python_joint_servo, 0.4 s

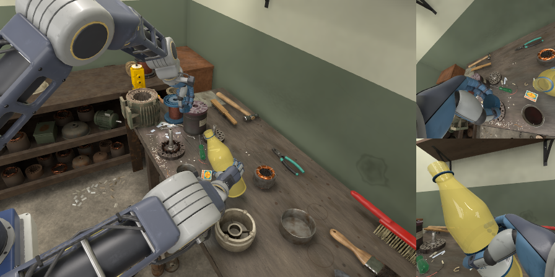R joints -9 85 25 71 -22 -52 38, 856 227 135, 36 81 -45, 89 -16 43, 68, tips 15 -2 105, 17 79 105, 3 79 105, -11 80 102. L joints 0 45 -38 88 49 30 -22, 775 376 314, -4 -14 -99, -80 -59 12, 26, tips 13 -18 104, 20 -56 105, 5 -57 105, -8 -36 47. Torso joints 530. Camera 447 -304 768, 42 67 -61, 87 -49 6
right.servo_j([-0.161, 1.486, 0.432, 1.235, -0.391, -0.910, 0.661])
right.gripper.move(0.068)
right.move_thumb(0.015, -0.002, 0.105)
right.move_index(0.017, 0.079, 0.105)
right.move_middle(0.003, 0.079, 0.105)
right.move_ring(-0.011, 0.080, 0.102)
left.servo_j([-0.009, 0.782, -0.666, 1.536, 0.863, 0.522, -0.376])
left.gripper.move(0.026)
left.move_thumb(0.013, -0.018, 0.104)
left.move_index(0.020, -0.056, 0.105)
left.move_middle(0.005, -0.057, 0.105)
left.move_ring(-0.008, -0.036, 0.047)
torso.move(0.530)

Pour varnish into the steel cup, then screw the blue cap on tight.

right.servo_j([-0.120, 1.526, 0.535, 1.268, -0.320, -0.964, 0.770])
right.gripper.move(0.053)
right.move_thumb(0.015, 0.037, 0.101)
right.move_index(0.017, 0.059, 0.105)
right.move_middle(0.003, 0.066, 0.104)
right.move_ring(-0.010, 0.076, 0.102)
left.servo_j([-0.229, 0.924, -0.949, 1.446, 0.760, 0.623, 0.112])
left.gripper.move(0.011)
left.move_thumb(0.014, -0.043, 0.097)
left.move_index(0.019, -0.045, 0.102)
left.move_middle(0.004, -0.043, 0.099)
